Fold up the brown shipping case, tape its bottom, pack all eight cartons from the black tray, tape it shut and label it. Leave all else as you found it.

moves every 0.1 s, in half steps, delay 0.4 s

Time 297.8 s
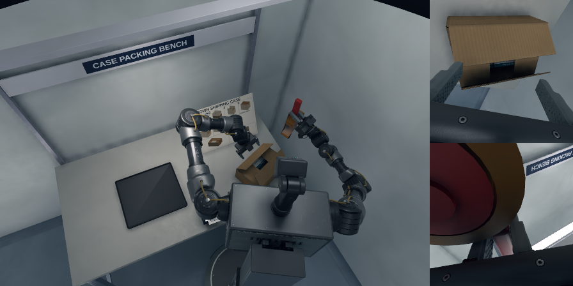C557 R609806504432463563430509429022e675824397 L554848464536593512578463550104e473759446

R500512498 L518506489520534507500
R500512498 L519510487518534508500
R500512500 L518512487518534508500
R500512500 L514512490519534510500e530496503
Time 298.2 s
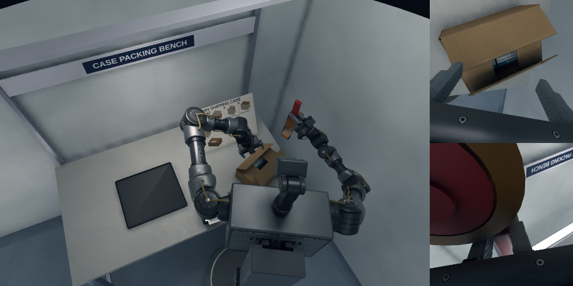C557 R609810504432463563430509429022e674825397 L559848462534592516591463520104e479757447

R500510500 L511510493517534510500e527490502
R500510500 L509508494517534510500
R500512500500502500500 L509510494517534510500
R500512498 L509512494517534512500
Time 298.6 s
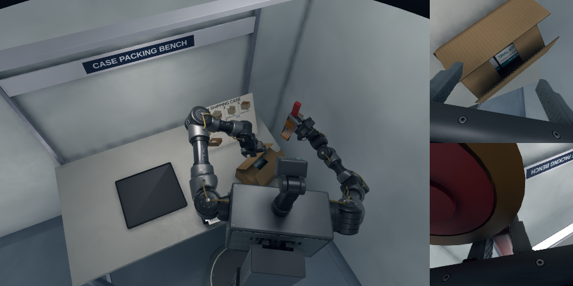C557 R609812504432463563430509429022e673826397 L562850460533592520594467495104e484757448

R500512498 L508512492517534512500
R502512500502500500500 L508512492517536512500
R500512500 L511514493517534510500
R498512500 L511516495517534510500
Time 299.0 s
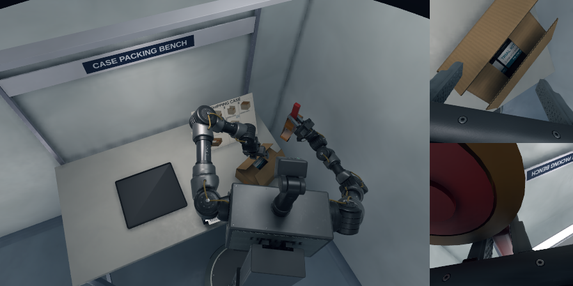C557 R609816504432463563430508429022e672827397 L565853459531592524591478465104e491756449

R498512499 L509516496517534510500
R500510498 L507514496517532510500e529500499
L505508497512520507500
L501502498505508503500
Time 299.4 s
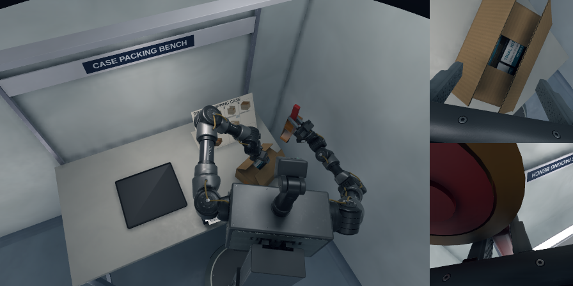C557 R609818505432463563430509429022e671828397 L567855458530592527582489444104e494756449

hold
hold
L500498498
hold
